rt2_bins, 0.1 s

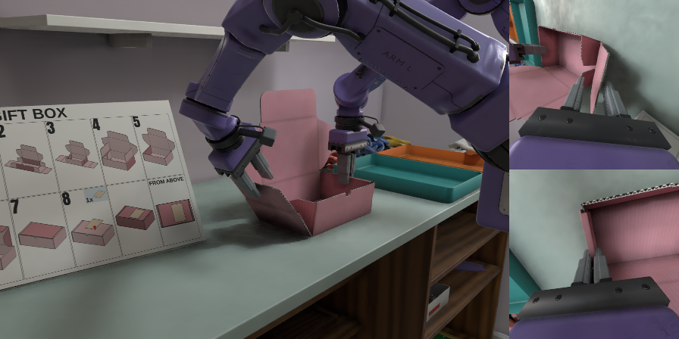R 523 -134 871, 0 0 -100, 3 100 0, 8. L 526 185 920, -2 -65 -76, 2 76 -65, 37. Base. Camera -74 876 1166, 64 -73 -23, -75 -67 2

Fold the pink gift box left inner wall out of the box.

0 128 128 128 128 128 128 255 128 128 127 131 128 127 106 128 128 128
